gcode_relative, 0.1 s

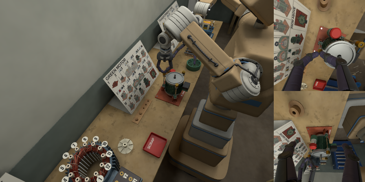R 312 -117 181, 5 54 -84, -100 9 0, 126, tips 0 -75 146, 0 74 147. L 385 48 183, 1 0 -100, -94 -33 0, 0, tips 0 8 145, 0 -8 146. Base. Camera 124 745 862, 38 -54 -76, -87 -48 -9

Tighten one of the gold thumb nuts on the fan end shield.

T1 G91 G1 X0.0 Y0.4 Z0.0 A0.0 B0.0 C0.0 S125.5
T2 G91 G1 X-0.3 Y0.3 Z2.0 A0.0 B0.0 C0.0 S11.6
